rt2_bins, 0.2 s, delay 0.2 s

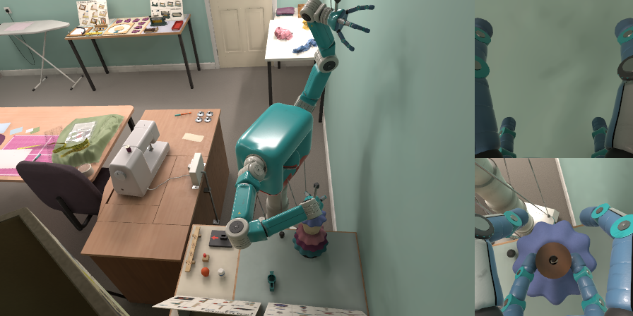R 322 -211 1137, -19 67 -72, 81 -31 -50, 55, tips 0 -39 123, 40 0 123, 0 30 127, -30 0 127. L 309 108 1800, 98 -14 -13, -6 -89 46, 126, tips 0 73 123, 73 0 123, 0 -73 123, -73 0 123. Base. Camera 644 -1058 2326, -47 54 -70, 82 57 -11

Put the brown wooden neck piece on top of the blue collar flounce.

0 128 128 122 128 128 128 174 128 128 128 128 128 128 128 128 128 128 128 128 128 128 128 128 128 128 0 128 128 128 128 128 128 128 128 128 128 128 128 128 128 128
